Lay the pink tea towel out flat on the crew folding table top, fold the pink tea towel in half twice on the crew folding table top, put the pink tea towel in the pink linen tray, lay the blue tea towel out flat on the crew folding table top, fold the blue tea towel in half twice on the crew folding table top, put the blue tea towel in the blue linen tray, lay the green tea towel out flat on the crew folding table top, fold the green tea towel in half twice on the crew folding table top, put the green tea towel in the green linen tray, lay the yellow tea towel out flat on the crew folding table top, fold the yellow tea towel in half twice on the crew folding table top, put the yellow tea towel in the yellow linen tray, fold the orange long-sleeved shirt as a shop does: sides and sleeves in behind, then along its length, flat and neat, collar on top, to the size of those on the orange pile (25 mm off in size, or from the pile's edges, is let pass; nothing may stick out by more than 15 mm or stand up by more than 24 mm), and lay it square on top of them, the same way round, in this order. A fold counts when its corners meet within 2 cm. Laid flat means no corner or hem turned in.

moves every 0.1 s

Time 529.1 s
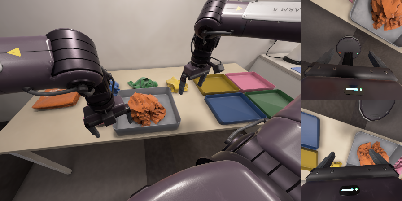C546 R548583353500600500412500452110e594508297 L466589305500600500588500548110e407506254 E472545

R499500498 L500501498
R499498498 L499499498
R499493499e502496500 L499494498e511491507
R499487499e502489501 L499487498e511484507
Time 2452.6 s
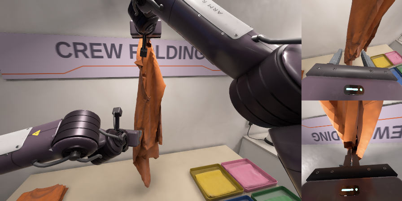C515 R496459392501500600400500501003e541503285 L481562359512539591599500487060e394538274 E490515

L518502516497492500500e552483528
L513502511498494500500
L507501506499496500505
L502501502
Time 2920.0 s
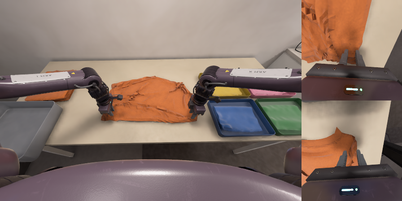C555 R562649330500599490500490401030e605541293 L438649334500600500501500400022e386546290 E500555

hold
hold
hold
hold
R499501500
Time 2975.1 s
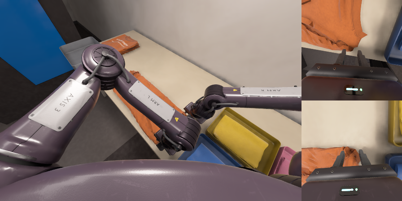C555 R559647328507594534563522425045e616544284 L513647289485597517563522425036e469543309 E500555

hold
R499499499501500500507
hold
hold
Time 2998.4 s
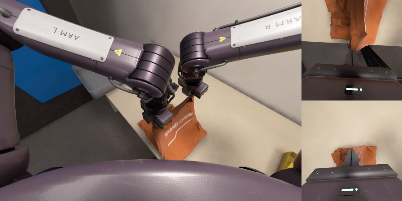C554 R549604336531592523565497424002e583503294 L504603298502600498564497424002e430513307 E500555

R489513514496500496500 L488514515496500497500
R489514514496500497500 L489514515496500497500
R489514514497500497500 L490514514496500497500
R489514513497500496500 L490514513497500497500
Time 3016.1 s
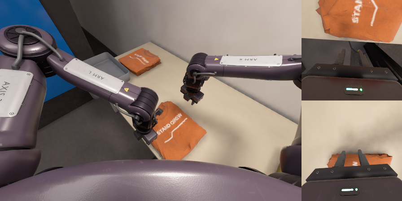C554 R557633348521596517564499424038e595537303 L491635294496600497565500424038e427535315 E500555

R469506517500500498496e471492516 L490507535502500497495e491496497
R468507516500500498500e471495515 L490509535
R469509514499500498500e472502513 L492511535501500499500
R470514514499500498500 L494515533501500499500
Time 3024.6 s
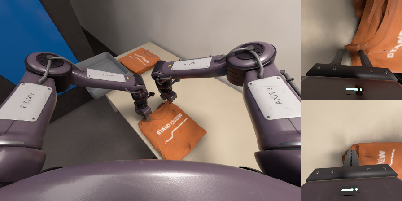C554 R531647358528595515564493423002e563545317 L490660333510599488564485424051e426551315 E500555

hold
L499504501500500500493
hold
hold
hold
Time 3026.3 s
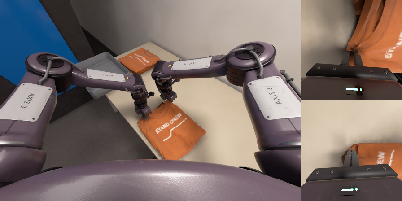C554 R531647358528595515564493423002e563545317 L490661333510599488563484424015e426551315 E500555

L496505502500500500493
L496506503
hold
L496506503
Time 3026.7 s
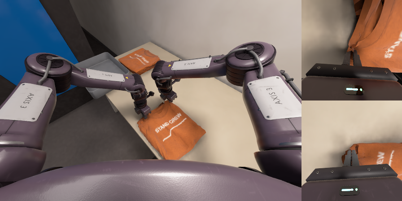C554 R531647358528595515564493423002e563545317 L490661334511599487563483424008e425551315 E500555

hold
hold
L496506502
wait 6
L496505502501499502500
L497502501502499502500e506494502
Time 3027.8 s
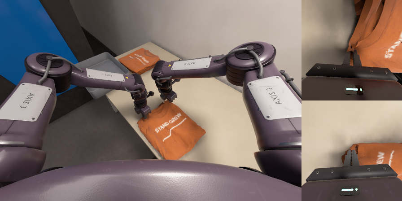C554 R531647358528595515564493423002e562545317 L489660334510599488564484424008e426551315 E500555

L498497500503500503500
L498492498503500503500
L500489497504500503500
L501488497504500503495
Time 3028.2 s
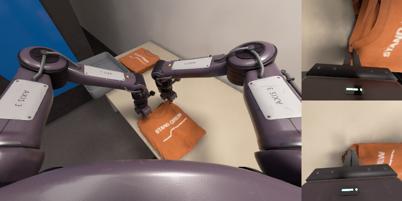C554 R531646358528595515564493423002e563544316 L489656332507599492564489424005e426547315 E500555

L502487497503500503500
L503487498503500503500
L503488498503500503500
L502489498503500503500
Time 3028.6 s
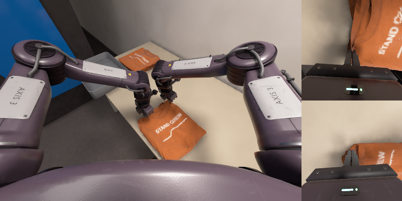C554 R531646358528595515564493423002e563544316 L491650331502600498564497424002e427543315 E500555

L501493499502500502500
L500496500501500501500
L499499500501500501500
hold
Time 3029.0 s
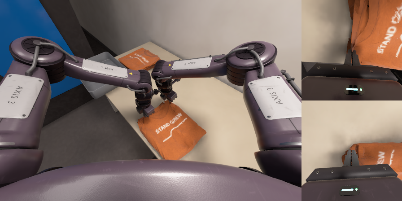C554 R531647358528595515564493423002e563544316 L491647330500600500564500423002e428541315 E500555

hold
hold
R499499501 L500499500499500499500
R501495499499500500500 L501494499
R502489497498500499500 L503487497498500498500e503489499
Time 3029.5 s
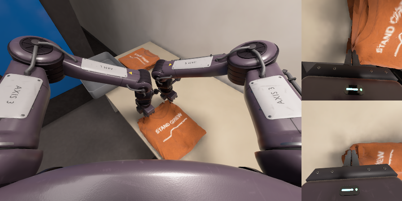C554 R531646358528595515564493423002e564543316 L491646330500600499564499423002e428540315 E500555

R504485496 L505482495496500497500
R505482495498500498500e512479496 L505478494496500497500
R506480494497500498500e509473495 L505476493496500497500
R505480493497500498500e508471494 L505476493496500497500
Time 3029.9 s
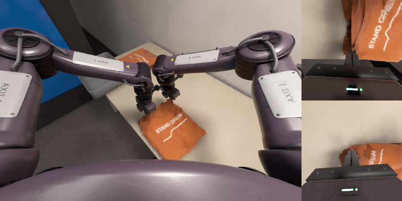C554 R534637355530595512564490424002e565537315 L494637327505600494564493424002e425536314 E500555

R505481492498500498500e509472492 L506476493495500496500
R506480493e510472491 L506476493
R508480492498500499500e512472489 L506478491498500499500
R508480492e515475489 L508478490499500499500
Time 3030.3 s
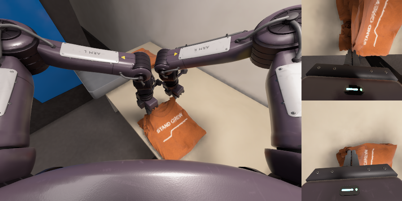C554 R537628351532594511564487424002e566525312 L498625323508599490564487424002e423531312 E500555

R507481491e516477488 L508479490
R506482491e514476486 L509479491
R506483491e515479486 L509480491
R506482491 L508479491
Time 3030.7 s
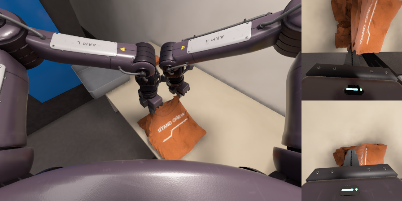C554 R541619346532594510564486424002e569516308 L502615318509599490564487424002e424526311 E500555

R507481491500500500500 L509480490
R508482491501500500500 L509481489500500501500
R509483490501500501500 L510482488501500501500e519480496
R508484489502500502500e524482480 L509483488502500502500e520474493
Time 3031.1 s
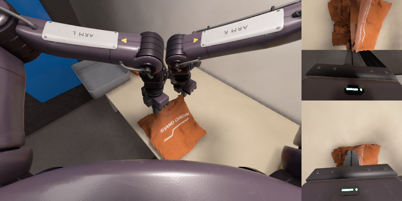C554 R545610342531594511564488424002e576510303 L506606313508599491564488424002e427520310 E500555

R508485489e520478477 L509484487502500502500e520479494
R508485490502500501500e521483477 L509484488502500501500e519485495
R506486492e524489479 L508486491501500501500e519487496
R505490495501500501500e521494483 L505490494500500501500e517488496
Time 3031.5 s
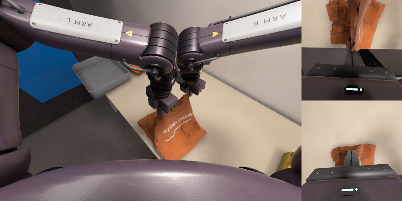C554 R548603337529595515564492424002e582504296 L510599308505600494564492424002e432514308 E500555

R503494498 L503494496501500501500e515488495
L501498499e512492497
R499500501 Le509496499
hold
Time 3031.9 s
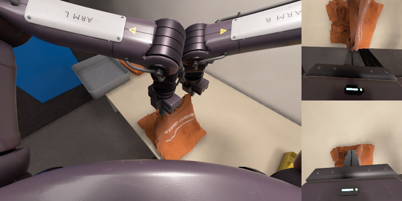C554 R549602336528595515564493424002e583503294 L512597306504600495564493424002e433511307 E500555

hold
L499501501
hold
hold
R499500502
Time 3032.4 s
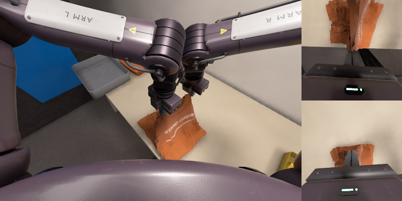C554 R549602336528595515564493424002e583503294 L512597306504600495564493424002e434511306 E500555

hold
hold
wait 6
B499499500
B493494500
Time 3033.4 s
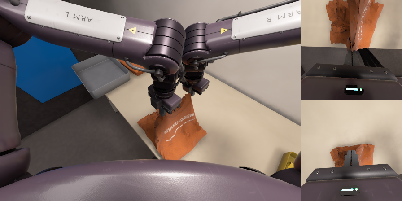C554 R550601336528595515564493424002e584503294 L512597306504600495564493424002e434511306 E500555

B484487500
B475480500
B467473500
B459466499
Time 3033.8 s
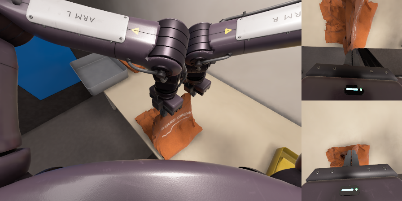C555 R552601334529595515564492424002e588502289 L514597304505600494564493424002e438510303 E500555

L502500497500500500500 B454461499
B451459500
R497501501500500500500 B451459500
B451460500
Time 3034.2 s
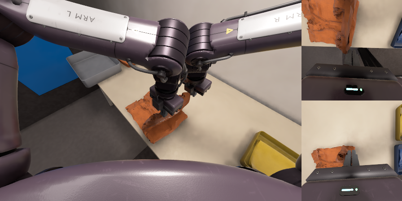C555 R551601334528595515564493424002e588502292 L513596305504600495564493424002e437510306 E500555

B454462500
B458465499
L497501502 B464470499
B471476500
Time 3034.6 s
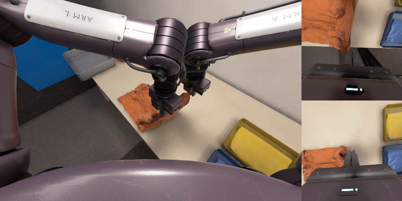C555 R550601335528595515564494424002e584502292 L512596305504600494564493424002e433510305 E500555

B479482500
B487490500
hold
hold
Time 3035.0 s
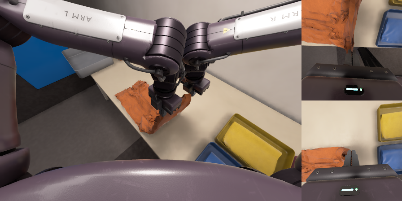C555 R550601335528595515564493424002e584502292 L512596305504600495564493424002e434510306 E500555

hold
hold
hold
hold
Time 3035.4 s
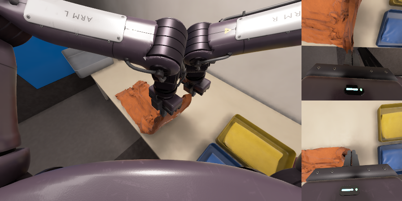C555 R550601334528595515564493424002e586502291 L513596305504600494564493424002e435510305 E500555

hold
hold
hold
hold
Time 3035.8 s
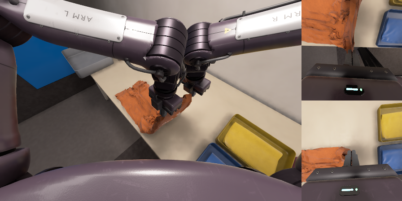C555 R550601334528595515564493424002e586502291 L512596305504600494564493424002e435510305 E500555

hold
hold
hold
hold
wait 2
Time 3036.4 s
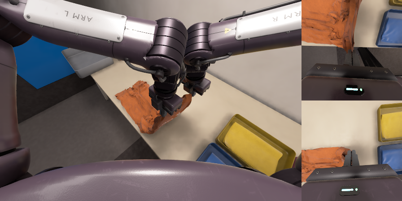C555 R550601334528595515564493424002e586502291 L512596305504600494564493424002e435510305 E500555

R500502500 L500502499
R500504499501500501500 L501504498501500501500
R502509497503500503500 L503508496503500502500
R504514495504500504500 L505511494504500503500
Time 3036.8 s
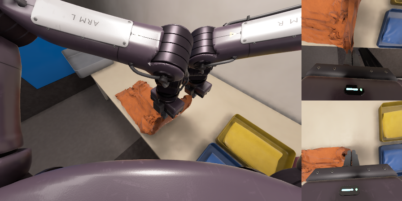C555 R552604333525595518564497424002e589503290 L514599303502600497564497423002e438510305 E500555

R505516495505500504500 L507513491505500504500
R506517495505500504500 L508514491506499505500
R505516494505500505500 L507514491506499505500
R504514494504500504500 L506513492505500504500
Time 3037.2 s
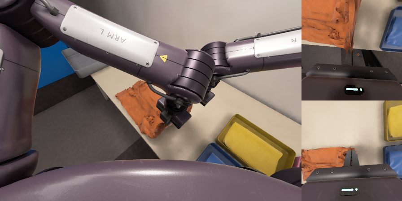C555 R554610330520595524564506424002e596507288 L517604299496600505565507424002e449510305 E500555

R502510497503500502500 L504509494503500502500
R499506499502500501500 L502505498502500501500
Re511508495 L499503500
R499501501
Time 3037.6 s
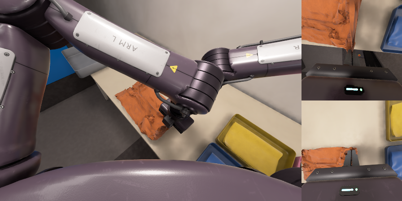C555 R555612329517595528564510424002e599510287 L519606297493599508564511424002e454511304 E500555

hold
hold
hold
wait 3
R498500502 L498500502 B499499500
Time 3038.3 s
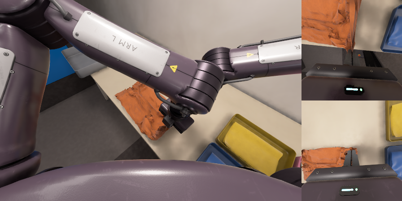C555 R555612329517595528564510424002e600510287 L519606297493599508564511424002e454511304 E500555

R497500504 L497500504 B498498500
R496501504 L496501505 B497497500
R495501505 L495501505 B496496500
R494501506 L494501506 B495496500
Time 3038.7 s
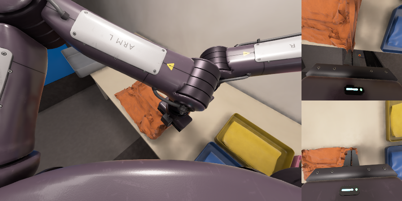C555 R553612331517595528564510424002e598510288 L517606299493599508564511424002e452511305 E500555

R494501507 L494500507 B494495500
R493501507 L493500507 B493494500
R492500508 L492500508 B492493500
R492500510 L492501509e500496499 B491493500
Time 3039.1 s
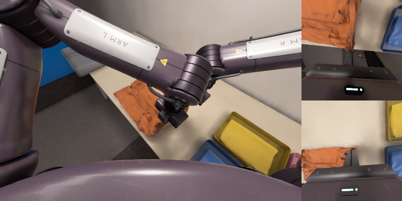C555 R551612334518595527564510424002e595510291 L515606302493599508564511424002e449511305 E500555

R491500511 L491501511 B491492500
R490501511 L491501511 B490492500
R490501511 L490501512 B490491500
R490500512 L489500512 B489491500
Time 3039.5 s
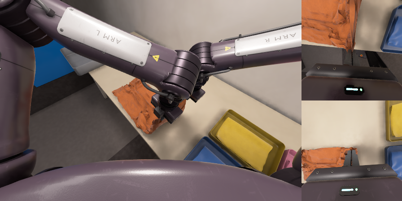C555 R547613338518595527564510424002e592510294 L512607306493599508564511424002e446510305 E500555

R489500512 L489500512 B489490500
R489501512 L489500512 B488490500
R489500512 L490500512 B488490501
R491499510 L491499510 B488490501
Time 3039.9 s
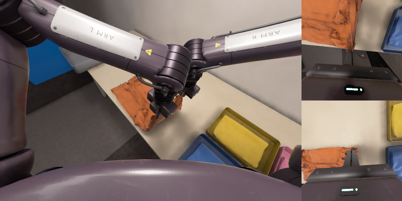C555 R544613342518595527564510424002e590511295 L508607310494599508564510424002e444510303 E500555

R492498508 L491499508 B488489500
R491498508501500501500 L491499508 B487488500
R489498511 L490499510 B487488500
R488499511 L488499511 B487489500
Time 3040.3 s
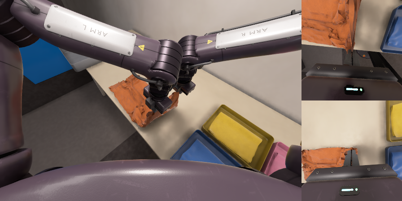C555 R539613348517595528564511424002e585511298 L504607316493599508564511424002e439510304 E500555

R488500511e484500507 L487499512 B487490500
R488499512 L488499512 B488490500
R488498511 L489499511 B488490500
R490499510 L490500510e494498498 B488490500
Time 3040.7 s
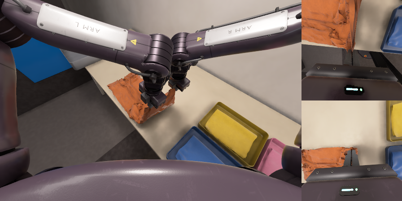C555 R535613353517595527564510424002e580511300 L499606321493599508564510424002e436510303 E500555

R491499509 L491500509 B489490500
R491499508 L491499509 B490490500
R491500509 L491499509 B490491501
R492499509 L491499508 B491492501
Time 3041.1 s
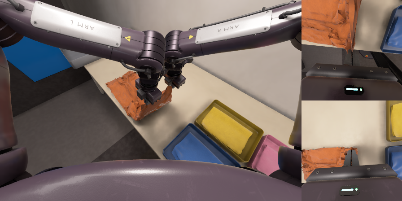C555 R531613357517595527564511424002e575512303 L495606325493599508564510424002e433510303 E500555

R492499507 L492499507 B492493500
R493499506 L493499507 B492494500
R494499506 L494500506 B493494500
R494499505 L494499504 B494494500
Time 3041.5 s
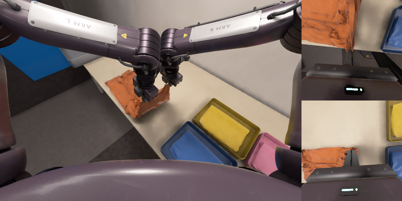C555 R529612360517595528564511424002e572513303 L493606328493599508564510424002e431510302 E500555

R496499503 L496499504 B495495500
R497499503 L497499503 B496497500
R497499502 L497500502 B497498500
R497499501 L497500501 B497498500
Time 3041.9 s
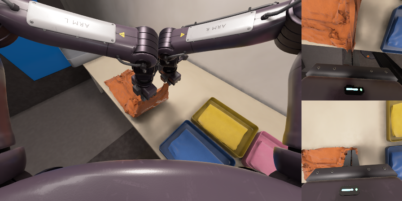C555 R527613362517595528564511424002e570514304 L491607330493599508564511424002e430510302 E500555

R498499500 L498499500
hold
hold
hold
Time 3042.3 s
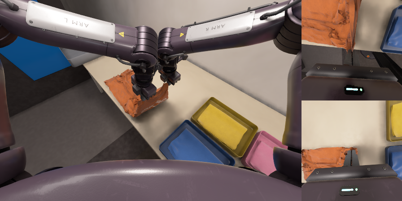C555 R527613362517595528564511424002e570514304 L491606330493599508564511424002e430510302 E500555

hold
hold
hold
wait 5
Le499507504
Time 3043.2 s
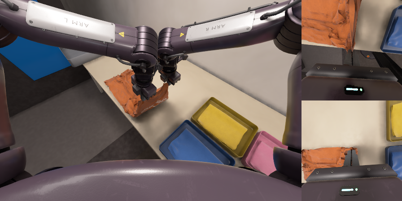C555 R527613362517595528564511424002e570514304 L491606330493599508564511424002e430510302 E500555

Le495516508
Le494522510
Le494524510
L500500498e497521508
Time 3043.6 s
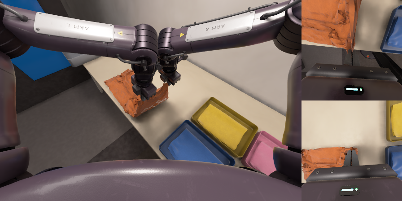C555 R527613362517595528564511424002e570514304 L491606330493599508564510424002e427518305 E500555

R501501497 L501501497e501509504
R503504494501500501500 L504503495501500501500e507498501
R507507490502500502500 L508507491502500502500e513492500
R511511487503500502500 L510511487503500502500e518491500
